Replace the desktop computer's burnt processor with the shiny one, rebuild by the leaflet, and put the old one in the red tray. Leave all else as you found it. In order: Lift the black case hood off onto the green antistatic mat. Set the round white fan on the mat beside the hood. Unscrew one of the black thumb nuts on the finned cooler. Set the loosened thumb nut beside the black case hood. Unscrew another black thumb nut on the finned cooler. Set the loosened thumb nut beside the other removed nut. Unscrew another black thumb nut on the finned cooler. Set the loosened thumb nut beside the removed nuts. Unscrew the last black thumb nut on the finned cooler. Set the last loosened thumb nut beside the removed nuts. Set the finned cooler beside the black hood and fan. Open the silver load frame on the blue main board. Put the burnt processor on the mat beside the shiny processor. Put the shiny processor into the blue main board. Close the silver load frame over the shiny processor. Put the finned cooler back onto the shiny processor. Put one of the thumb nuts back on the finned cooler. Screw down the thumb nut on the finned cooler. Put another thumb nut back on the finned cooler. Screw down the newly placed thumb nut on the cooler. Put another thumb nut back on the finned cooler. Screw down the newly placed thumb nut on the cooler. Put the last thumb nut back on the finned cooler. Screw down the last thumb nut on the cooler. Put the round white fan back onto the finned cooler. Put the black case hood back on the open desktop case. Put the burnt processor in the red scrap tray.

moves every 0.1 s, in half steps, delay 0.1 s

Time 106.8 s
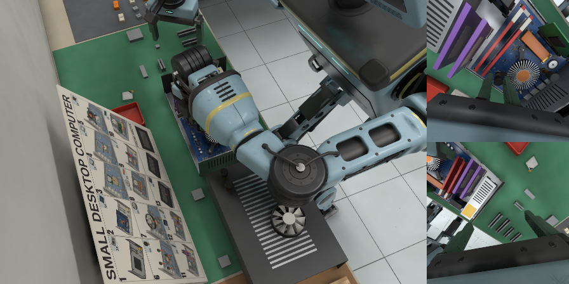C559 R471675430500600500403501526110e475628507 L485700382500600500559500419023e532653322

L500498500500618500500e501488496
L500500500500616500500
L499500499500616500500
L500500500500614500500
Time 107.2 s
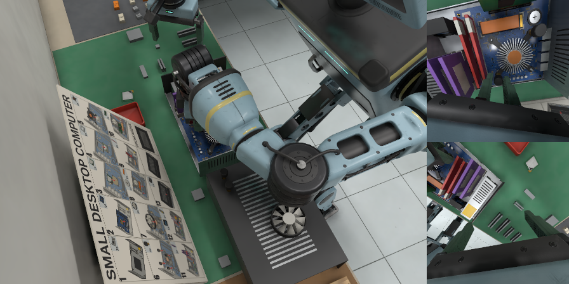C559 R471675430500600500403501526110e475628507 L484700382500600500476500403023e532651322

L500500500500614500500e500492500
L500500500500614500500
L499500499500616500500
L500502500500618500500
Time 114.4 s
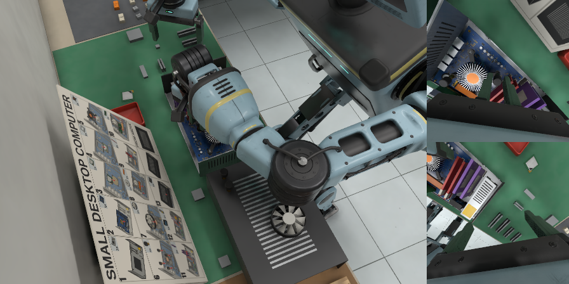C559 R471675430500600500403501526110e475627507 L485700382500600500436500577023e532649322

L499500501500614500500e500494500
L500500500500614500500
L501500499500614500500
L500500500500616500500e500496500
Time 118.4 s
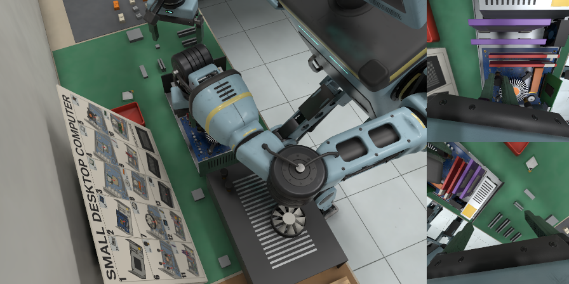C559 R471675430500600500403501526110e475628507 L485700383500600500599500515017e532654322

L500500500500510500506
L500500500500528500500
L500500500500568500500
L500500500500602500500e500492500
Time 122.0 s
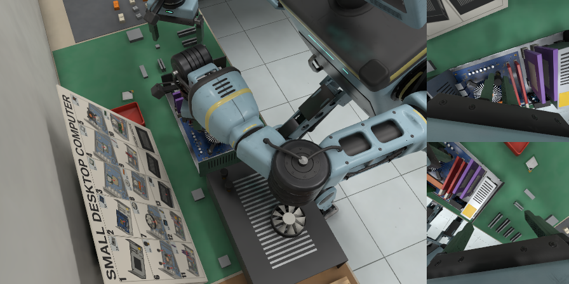C559 R471675430500600500403500526110e475627507 L485700382500600500495500600017e532648321

L499500501500384500500
L499500501500382500500e500498500
L499500501500380500500
L499500501500382500500
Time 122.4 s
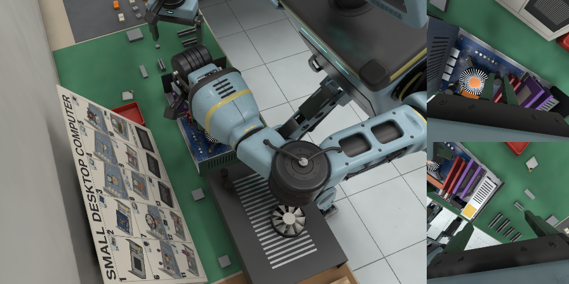C559 R471675430500600500403501526110e475628507 L485700382500600500421500561017e532649321

L500500503500386500500
L500500503500386500500e500496500
L500500503500384500500
L500500503500382500500
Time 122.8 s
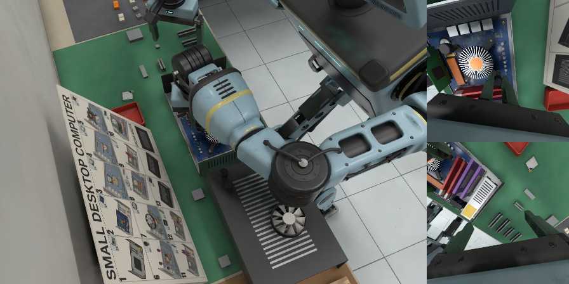C559 R471675430500600500403501526110e475628507 L485700382500600500402500480017e532649321

L499500501500380500500
L499500501500378500500e497504506
L499500501500380500500
L499500501500382500500e499500501
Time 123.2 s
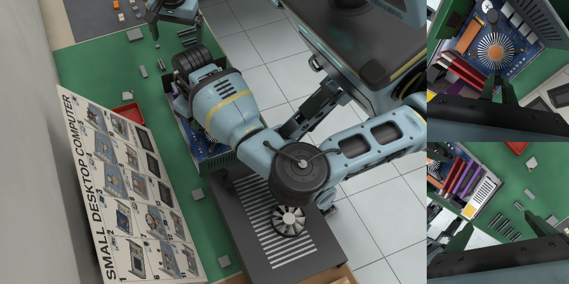C559 R471675430500600500403500526110e475627507 L485700382500600500454500411017e532651322

L499500501500384500500
L499500501500382500500
L499500501500382500500e501502499
L499500501500384500500
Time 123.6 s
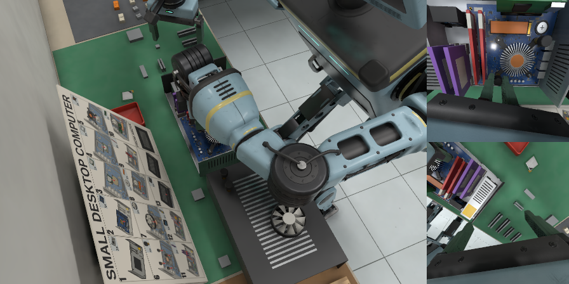C559 R471675430500600500403500526110e475628507 L485700382500600500538500408017e532651322

L499500501500384500500
L499500501500384500500
L499500501500384500500e500504503
L500500500500384500500
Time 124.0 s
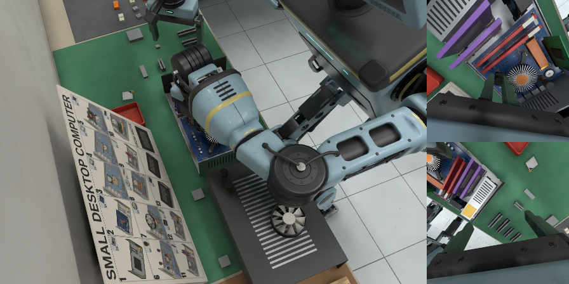C559 R471675430500600500403500526110e475627507 L485700382500600500595500469017e532653322

L500500500500400500500
L500500500500444500500
hold
L500500500500498500500
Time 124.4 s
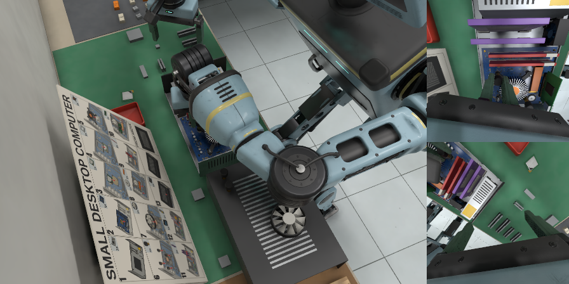C559 R471675430500600500403501526110e475627507 L485700382500600500599500514017e532654322

hold
hold
L500500500500510500514
L500500500500526500506
L500500500500562500500e499490499
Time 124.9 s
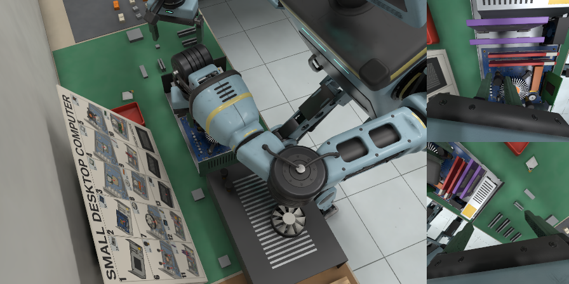C559 R471675430500600500403501526110e475627507 L485700382500600500600500506023e532654322

L500500500500598500500
L500500500500614500500
L500500500500616500500e500492500
L500502500500618500500
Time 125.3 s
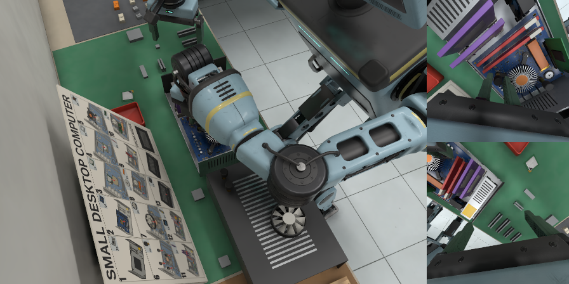C559 R471675430500600500403500526110e475628507 L485700383500600500575500434023e532652322

L500500500500620500500
L500500500500618500500e500496500
L500500500500616500500
L499500499500616500500
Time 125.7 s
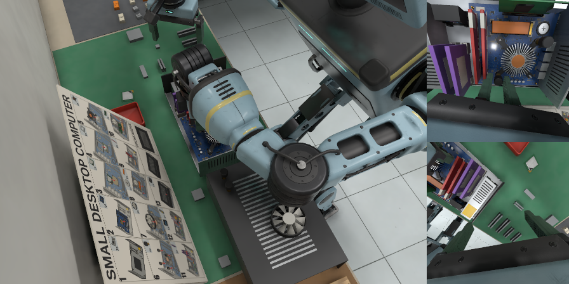C559 R471675430500600500403501526110e475627507 L485700383500600500498500400023e532651322

L499500499500616500500e501490496
L500498500500616500500
L501498501500618500500
L501500501500620500500
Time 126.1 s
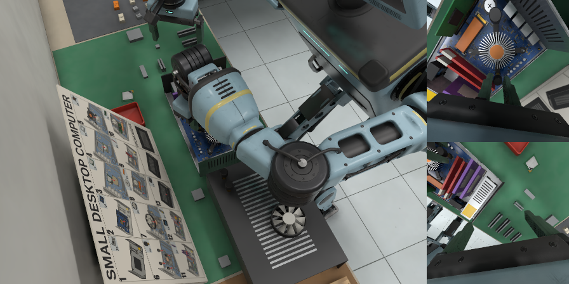C559 R471675430500600500403501526110e475628507 L485699382500600500422500437023e532650322

L500502500500620500500e500494500
L500500500500620500500
L499500499500616500500
L500500500500614500500e500496500
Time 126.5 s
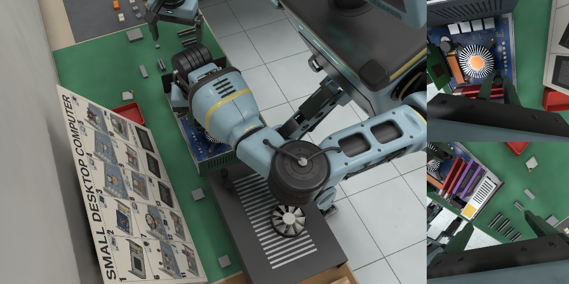C559 R471675430500600500403501526110e475628507 L485700382500600500402500519023e532650322

L499500501500616500500
L499500501500616500500
L500502500500614500500e500498500
L501500499501614501500
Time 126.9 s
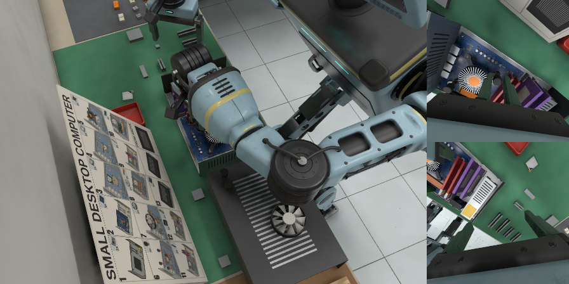C559 R471675430500600500403501526110e475628507 L484700383501600500441500581023e532649322

L501498499501618501500
L500500500500618500500e500494500
L499500501500616500500
L499500501500598500500
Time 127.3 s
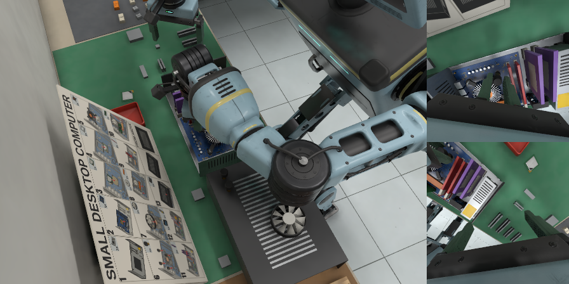C559 R471675430500600500403501526110e475627507 L484700383500600500534500594023e532648322

L500500500500556500500
hold
hold
L500500500500490500491
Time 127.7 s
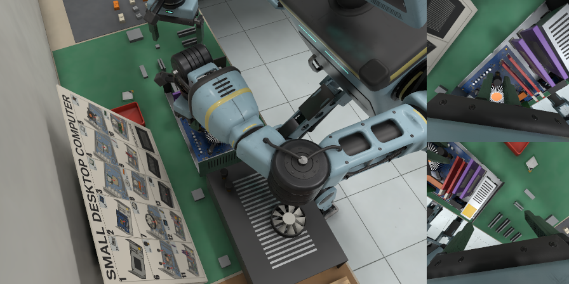C559 R471675430500600500403501526110e475627507 L484700383500600500556500583023e532648322

L500500500500474500500
L500500500500438500500e500498500
L500500500500406500500
L501500501500390500496e500500500
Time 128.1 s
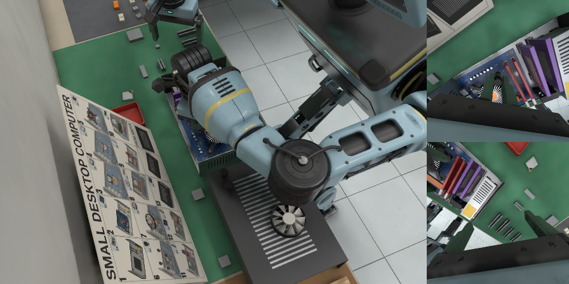C559 R471675430500600500403501526110e475627507 L484700382500600500517500599017e532648322

L501500501500384500500
L501500501500384500500
L501500501500386500500e499500501
L501500501500386500500
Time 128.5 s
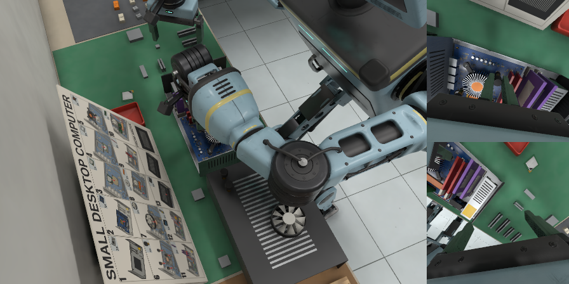C559 R471675430500600500403501526110e475627507 L484700382500600500437500577017e532649321

L500500503500386500500
L500500503500386500500e499496501
L500498503500386500500
L499498504500386500500
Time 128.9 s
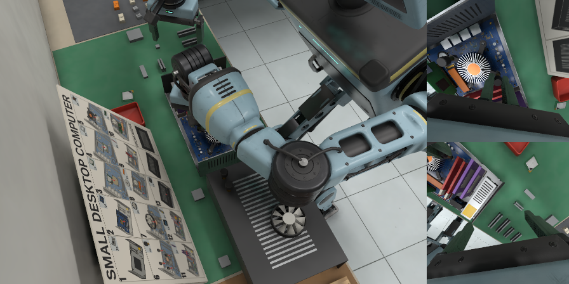C559 R471675430500600500403500526110e475628507 L485700382500600500400500504017e532649321

L499498504500384500500
L499498504501386501500e500500500
L499498504501386501500
L497498503500384500500
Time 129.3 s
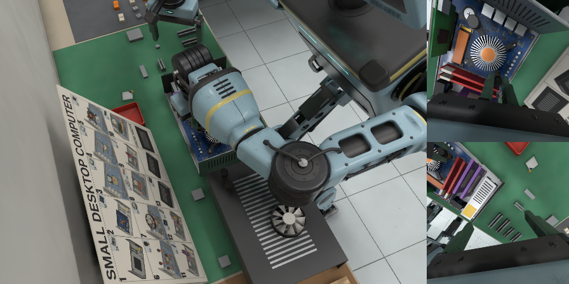C559 R471675430500600500403500526110e475628507 L485700382500600500431500427017e532650322

L497498503500382500500
L496498504500380503500e499502504
L496498502500378503500
L496498502501380501500e500500500
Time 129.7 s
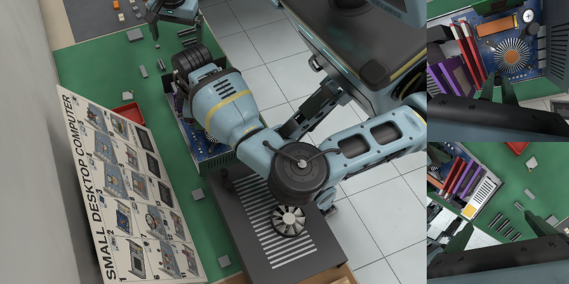C559 R471675430500600500403500526110e475627507 L485699382500600499513499401017e532651322

L497500500501382501500
L497498500499384501500
L497498500499386501500e499502501
L497500500500386500500
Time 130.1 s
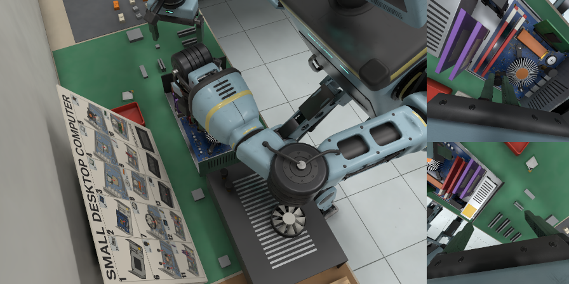C559 R471675430500600500403500526110e475628507 L485699383501600500584499445017e532652322

L499500501501386501500
L499498501499392501500e501500499
L500500500500432500500
L500500500500474500500
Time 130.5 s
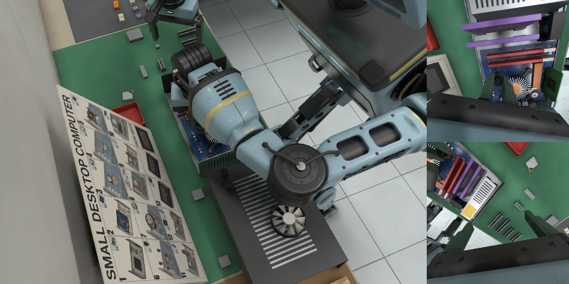C559 R471675430500600500403501526110e475628507 L485699383500600500599500513017e532652322

L500500500
hold
hold
L500494500
L500486500500502500500
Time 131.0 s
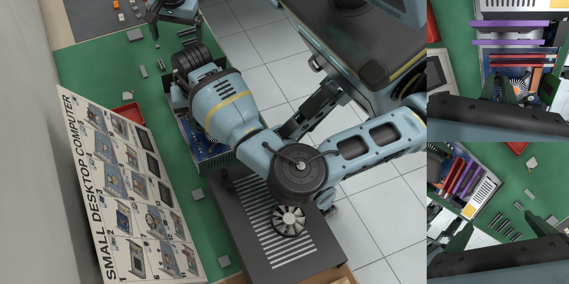C559 R471675430500600500403501526110e475628507 L485699383500600500599500515017e532652322

L500470500500510500500
L500454500500524500500
L500428500500548500500
L501412496500572500500e500434503
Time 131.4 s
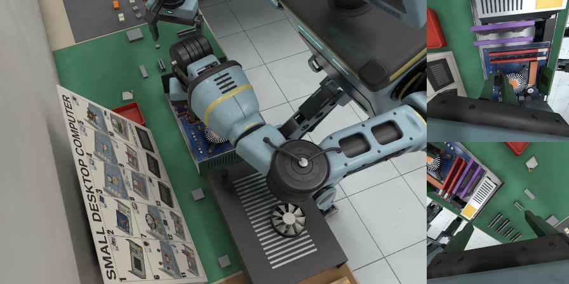C559 R471675430500600500403501526110e475628507 L485689383500600500600500496017e531647323

L509422475500588500500e513434479
L519446449500596500500e523452459
L527474425501598499500e539470433
L532488411500602500500e550482424
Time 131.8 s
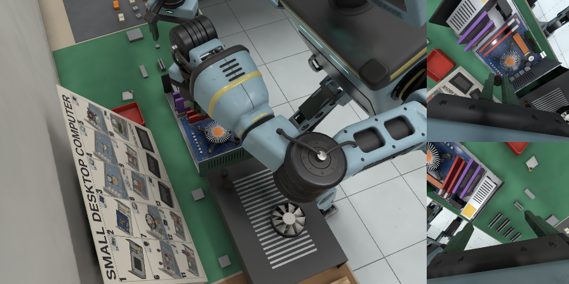C559 R471675430500600499403500526110e475628507 L488676373499600500574501433017e537635314

L538500405499602499500
L538496405499602499500
L539506403499600499500
L536500403500602500500
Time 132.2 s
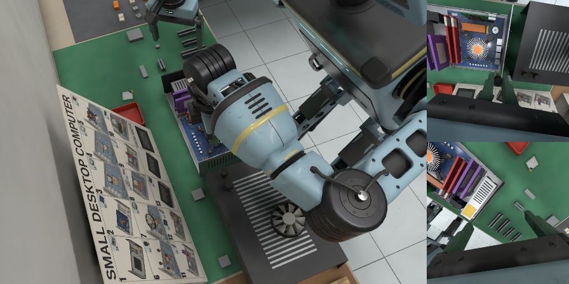C559 R471675430501600500403501526110e475627507 L496676352499600500509500400017e549638298

L538502405499600499500
L535502408499598499500e564510447
L531504412499598499500e564506453
L528510418500596500500e560510460
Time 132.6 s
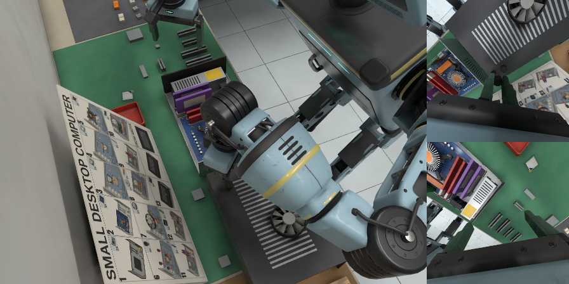C559 R471675430500600500403501526110e475628507 L504677332500600500439500420017e563641286

L517530445500584500500e547504472
L507556477499570499500e523512486
L500550497499546499500e507514495
L499536501500522500500
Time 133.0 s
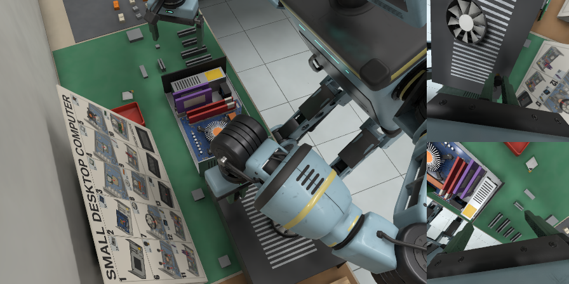C559 R471675430500600500403501526110e475627507 L506686325501600500408501460017e569644283

L499514501
hold
hold
hold
L500500500500500500515
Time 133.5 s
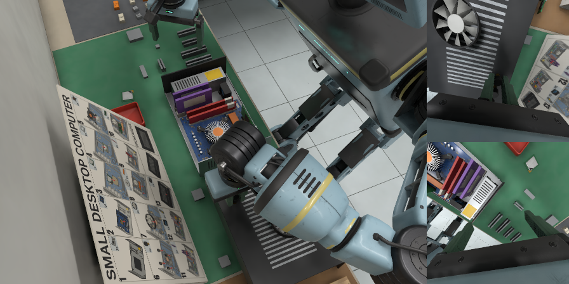C559 R471675430500600500403500526110e475627507 L506688325500600500407500463017e569645282

L500500500500500500509
hold
hold
L500492500500502500500
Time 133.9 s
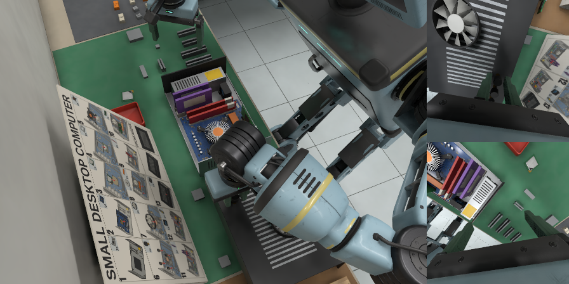C559 R471675430500600500403501526110e475627507 L506688325500600500407500463026e569645282

L500474500500506500500
L499460507500520500500
L501464525500546500500
L502474542500572500500
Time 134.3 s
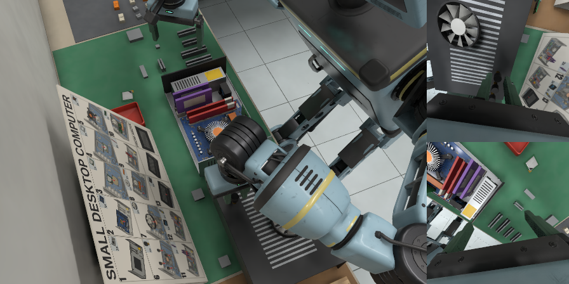C559 R471675430500600500403500526110e475627507 L506682326500600500404500473026e567642283

L504488555500588500500e471494517
L506496562500594500500e468496520
L505500569500596500500e466494523
L505498575500596500500e465476527
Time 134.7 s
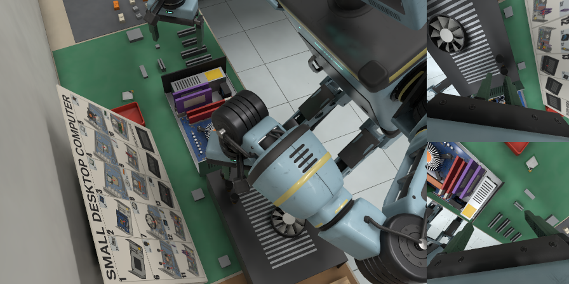C559 R471675430500600500403500526110e475627507 L507679339500600500407500537026e561641288

L507502576500596500500e462482530
L507498573500596500500e462494530
L504498571500596500500e459498536
L502500569500596500500
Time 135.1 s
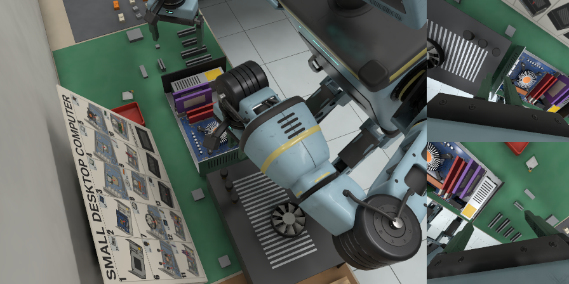C559 R471675430500600500403501526110e475628507 L508679353500600500447500585026e554638293

L502510566500598500500
L502522558501598499500
L504532547501598499500
L505544534501590501500e484530515
